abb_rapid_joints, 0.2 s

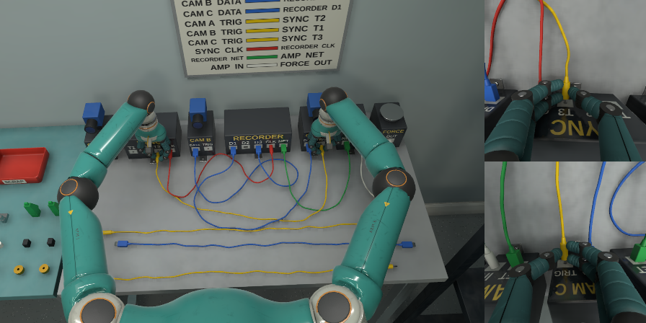R joints 112 61 -78 60 94 -84 -66, 675 -306 829, 8 0 -100, -1 100 0, 5, tips 0 -13 145, 12 9 146, -12 10 146. L joints 108 48 -62 55 82 -96 -59, 670 211 830, 0 0 -100, -1 100 0, 6, tips 0 13 145, 12 -10 147, -12 -10 146. Torso joints 350. Base. Camera -140 -69 1913, 58 1 -81, -2 -100 -3
T_ROB_R: MoveAbsJ [111.8,61.4,-77.7,60.2,94.2,-83.8,-66.4], vmax, fine, tool0;
T_ROB_R: g_MoveTo 5.4;
T_ROB_R: Set_thumb [0.0,-13.0,145.3];
T_ROB_R: Set_index [11.5,9.5,145.9];
T_ROB_R: Set_middle [-11.5,9.7,146.1];
T_ROB_L: MoveAbsJ [108.4,47.5,-61.6,55.3,82.3,-96.3,-58.6], vmax, fine, tool0;
T_ROB_L: g_MoveTo 5.8;
T_ROB_L: Set_thumb [0.0,12.5,144.9];
T_ROB_L: Set_index [11.5,-10.5,146.5];
T_ROB_L: Set_middle [-11.5,-10.2,146.3];
Set_torso [349.5];
Set_base [0.0,0.0,0.0];

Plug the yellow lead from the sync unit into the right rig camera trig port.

T_ROB_R: MoveAbsJ [111.8,61.2,-77.8,59.9,94.2,-83.8,-66.6], vmax, fine, tool0;
T_ROB_R: g_MoveTo 0.0;
T_ROB_R: Set_thumb [0.0,-3.1,141.4];
T_ROB_R: Set_index [11.5,2.3,142.9];
T_ROB_R: Set_middle [-11.5,3.5,143.9];
T_ROB_L: MoveAbsJ [108.8,46.7,-61.8,53.3,82.1,-96.1,-59.7], vmax, fine, tool0;
T_ROB_L: g_MoveTo 0.0;
T_ROB_L: Set_thumb [0.0,2.9,140.3];
T_ROB_L: Set_index [11.5,-1.5,142.5];
T_ROB_L: Set_middle [-11.5,-2.6,143.5];
